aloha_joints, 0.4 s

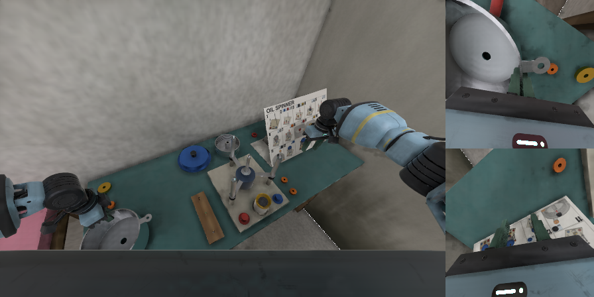R joints 93 39 -82 52 82 -81 3, 610 -399 130, 0 0 -100, -17 99 0, 45. L joints 107 81 -123 121 70 -61 -4, 325 410 72, 1 1 -100, 76 65 1, 3. Torso joints 474. Base. Camera 147 1 633, 67 0 -74, 0 -100 0
[1.859, 1.408, -2.151, 2.112, 1.218, -1.068, -0.066, 0.03, 1.614, 0.683, -1.437, 0.915, 1.428, -1.421, 0.056, 0.41, 0.474, 0.000, 0.000, 0.000]

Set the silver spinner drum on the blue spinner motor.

[2.005, 1.464, -2.000, 2.241, 1.394, -1.326, 0.174, 0.00, 1.585, 0.881, -1.500, 1.413, 1.415, -1.389, 0.138, 0.42, 0.474, 0.000, 0.000, 0.000]
